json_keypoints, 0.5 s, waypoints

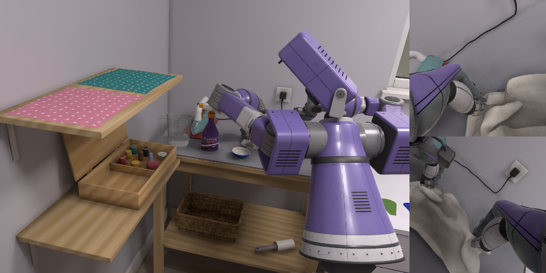R 532 -67 80, 0 0 -100, 100 0 0, 0, tips 14 39 125, 21 51 126, 9 52 126, -12 47 122. L 648 124 15, 0 0 -100, -100 -7 0, 0, tips 14 -39 125, 21 -50 125, 4 -48 125, -13 -46 122. Base. Camera -860 556 676, 91 -12 -40, -11 -99 6
{"right": {"points": [532.2, -66.6, 200.0, 522.3, -66.6, 80.0, 542.3, -66.6, 80.0], "thumb": [14.5, 38.6, 125.0], "index": [21.0, 50.5, 125.7], "middle": [8.7, 51.8, 126.3], "ring": [-12.1, 47.4, 121.9]}, "left": {"points": [648.0, 123.6, 135.1, 637.7, 123.5, 15.1, 657.6, 124.9, 15.1], "thumb": [14.3, -39.0, 124.9], "index": [21.4, -49.6, 125.4], "middle": [4.0, -47.6, 125.1], "ring": [-13.0, -46.5, 121.5]}, "base": [0.0, 0.0, 0.000]}

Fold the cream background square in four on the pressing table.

{"right": {"points": [532.8, -66.9, 199.9, 489.2, -66.9, 79.9, 576.6, -66.8, 80.0], "thumb": [15.4, 2.9, 124.2], "index": [19.9, 85.6, 126.3], "middle": [4.1, 88.7, 125.7], "ring": [-12.6, 84.9, 123.0]}, "left": {"points": [647.5, 124.5, 132.9, 637.9, 124.3, 12.9, 657.9, 125.8, 12.9], "thumb": [20.3, -77.7, 104.5], "index": [18.2, -25.7, 113.1], "middle": [5.1, -37.0, 119.5], "ring": [-13.0, -46.4, 121.5]}, "base": [-0.2, 0.2, 0.000]}
